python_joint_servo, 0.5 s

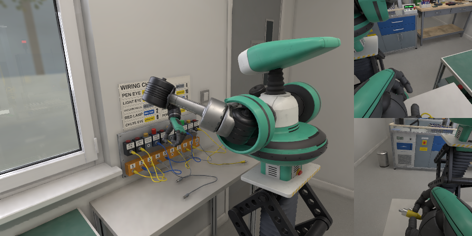R joints 95 33 -121 67 -68 110 56, 425 -318 137, -14 -52 -85, -97 26 0, 1, tips 18 37 105, 18 60 107, 6 45 63, -10 43 56, -22 41 51. L joints 122 35 -126 100 -57 112 66, 373 251 279, 7 53 -84, 100 1 9, 13, tips 18 -27 106, 17 -67 107, 7 -43 74, -10 -40 66, -21 -39 59. Torso joints 319. Base. Camera -371 810 666, 74 -61 -27, -65 -76 -5
right.servo_j([1.658, 0.569, -2.112, 1.165, -1.182, 1.926, 0.975])
right.gripper.move(0.001)
right.move_thumb(0.018, 0.037, 0.105)
right.move_index(0.018, 0.060, 0.107)
right.move_middle(0.006, 0.045, 0.063)
right.move_ring(-0.010, 0.043, 0.056)
right.move_little(-0.022, 0.041, 0.051)
left.servo_j([2.129, 0.609, -2.193, 1.737, -0.997, 1.948, 1.156])
left.gripper.move(0.013)
left.move_thumb(0.018, -0.027, 0.106)
left.move_index(0.017, -0.067, 0.107)
left.move_middle(0.007, -0.043, 0.074)
left.move_ring(-0.010, -0.040, 0.066)
left.move_little(-0.021, -0.039, 0.059)
torso.move(0.319)
base.move(0.000, 0.000, 0.000)

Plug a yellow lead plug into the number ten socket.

right.servo_j([1.725, 0.528, -2.166, 1.289, -1.301, 1.903, 0.818])
right.gripper.move(0.000)
right.move_thumb(0.019, 0.045, 0.101)
right.move_index(0.019, 0.053, 0.104)
right.move_little(-0.021, 0.041, 0.052)
left.servo_j([2.130, 0.609, -2.192, 1.738, -0.996, 1.949, 1.156])
left.move_thumb(0.017, -0.027, 0.106)
left.move_index(0.017, -0.066, 0.108)
left.move_middle(0.007, -0.044, 0.073)
left.move_little(-0.022, -0.040, 0.059)
